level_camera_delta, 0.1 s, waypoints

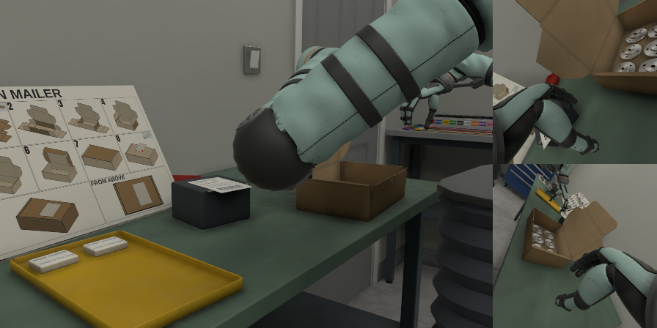R 443 109 1205, -20 98 -6, -93 -21 -29, 44, tips 13 11 105, 18 68 105, 4 67 105. L 93 162 854, 0 100 0, 45 0 -89, 67, tips 13 1 104, 18 -79 105, 4 -79 105. Base. Camera 276, 0 18 98, 100 0 0

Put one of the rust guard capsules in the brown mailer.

R500500500500499500499t500500500i501500500m500500500 L444501466499498500501t500501500i500499500m500500500 B500500500
